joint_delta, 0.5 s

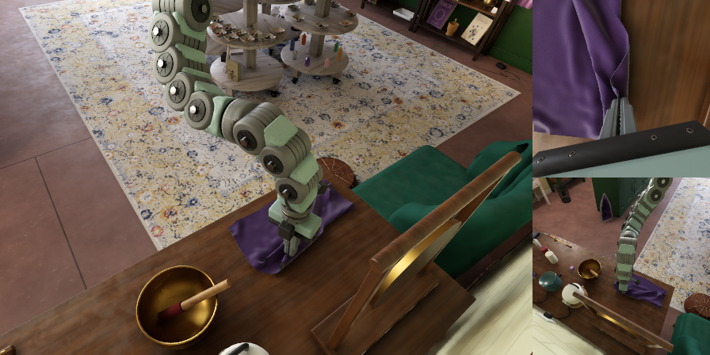R joints -21 4 17 22 34 -32 90, 564 21 43, 5 1 -100, 94 33 5, 3. Torso joints 565. Base. Camera 854 -315 775, -52 43 -74, 59 80 5

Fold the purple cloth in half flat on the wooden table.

R584440551561596516388503
